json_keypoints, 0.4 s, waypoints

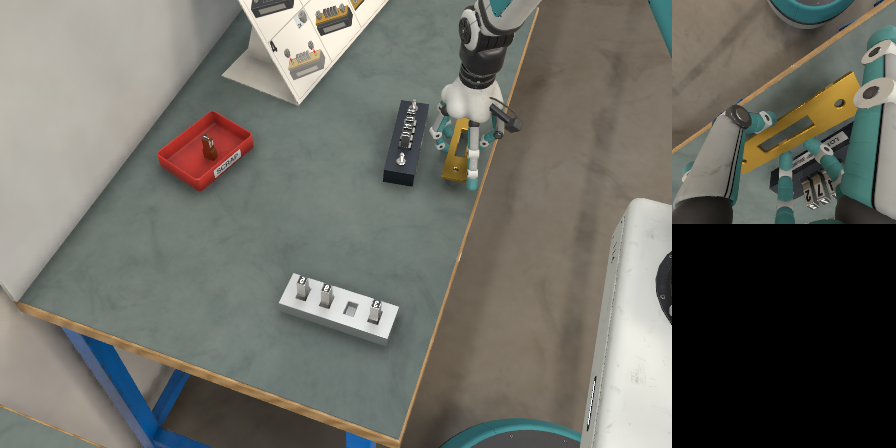R 391 -448 899, 0 0 -100, 100 4 0, 47, tips 0 -28 147, 113 -37 129, 20 27 148, -17 28 148, -112 -36 130. Base. Camera 305 443 1783, 21 -57 -80, -94 -35 0
{"arm": {"points": [390.5, -448.0, 1019.0, 357.4, -449.6, 898.9, 424.2, -446.9, 899.1], "thumb": [0.0, -27.8, 147.1], "index": [112.8, -36.8, 129.0], "middle": [19.5, 26.8, 147.9], "ring": [-17.5, 28.3, 147.6], "little": [-111.8, -36.1, 130.3]}, "base": [0.0, 0.0, 0.000]}

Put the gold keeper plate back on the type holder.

{"arm": {"points": [390.5, -448.1, 1020.1, 365.9, -449.3, 900.0, 415.8, -447.3, 900.1], "thumb": [0.0, -10.3, 142.6], "index": [113.3, -36.4, 129.7], "middle": [12.1, 16.3, 143.6], "ring": [-16.5, 22.8, 146.1], "little": [-112.9, -36.6, 129.1]}, "base": [-0.3, -0.2, 0.000]}
